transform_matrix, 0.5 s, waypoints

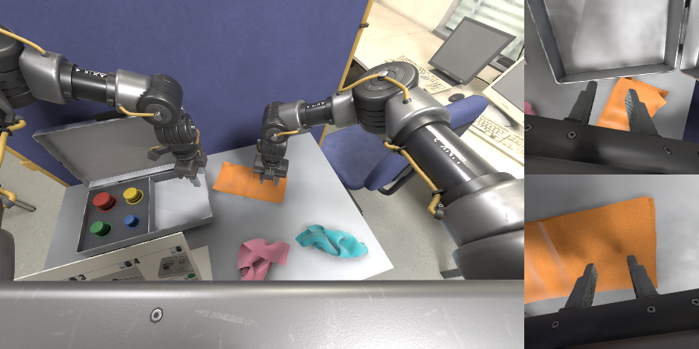R 513 -27 39, 0 3 -100, -18 -98 -3, 42. L 473 206 131, 0 0 -100, 100 -5 0, 40. Base. Head 0 56. Camera 121 0 671, 56 0 -83, 0 -100 0
right matrix: 0.983 -0.183 0.005 0.513 -0.183 -0.983 0.034 -0.027 -0.002 -0.034 -0.999 0.039; gripper: 0.042
left matrix: 0.052 0.999 0.003 0.473 0.999 -0.052 0.005 0.206 0.005 0.003 -1.000 0.131; gripper: 0.040
base: 0.000 0.000 0.000
head: -0.002 0.981

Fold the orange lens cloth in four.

right matrix: 0.984 -0.177 0.006 0.507 -0.177 -0.982 0.064 -0.072 -0.005 -0.064 -0.998 0.026
left matrix: 0.052 0.999 0.003 0.474 0.999 -0.052 0.005 0.205 0.005 0.003 -1.000 0.131
base: 0.000 0.000 0.001
